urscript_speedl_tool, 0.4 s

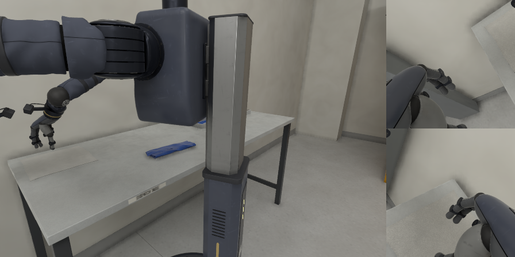R -589 309 798, 0 100 0, -94 0 33, 58, tips 15 10 124, 24 83 126, 6 83 126, -10 40 66, -21 39 59. L -681 310 620, 0 100 0, 82 0 -57, 58, tips 15 -10 125, 24 -83 125, 6 -83 125, -10 -40 66, -22 -39 59. Base. Camera 1211, 0 29 96, 100 0 0

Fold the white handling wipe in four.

speedl(in_tool([0.002, -0.001, 0.001, 0.00, 0.00, 0.00]), a=5) # right
rq_move(101) # right
set_thumb([0.000, 0.000, 0.000]) # right
set_index([0.000, 0.000, 0.000]) # right
set_middle([0.000, 0.000, 0.000]) # right
set_ring([0.000, 0.000, 0.000]) # right
set_little([0.000, 0.000, 0.000]) # right
speedl(in_tool([-0.002, 0.001, -0.002, 0.00, 0.00, 0.00]), a=5) # left
rq_move(100) # left
set_thumb([0.000, 0.000, 0.000]) # left
set_index([0.000, 0.000, 0.000]) # left
set_middle([0.000, 0.000, 0.000]) # left
set_ring([0.000, 0.000, 0.000]) # left
set_little([0.000, 0.000, 0.000]) # left
set_base([0.000, 0.000, -0.402])
